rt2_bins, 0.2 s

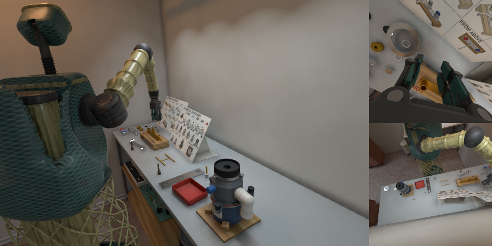R 903 -169 143, -1 0 -100, -52 -85 1, 44. Base. Camera -769 -693 667, 93 16 -32, 14 -99 -7

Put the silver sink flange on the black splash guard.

0 153 147 111 128 128 128 155 128 128 128
